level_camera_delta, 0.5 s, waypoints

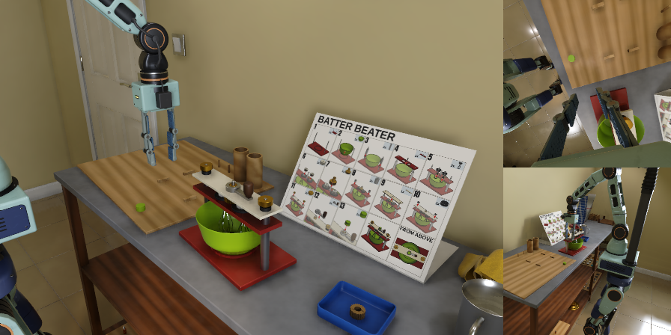R -226 360 936, 0 100 0, 79 0 61, 44. Base. Camera 559, 0 39 92, 100 0 0

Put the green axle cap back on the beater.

R414642557500500501500 B500500500
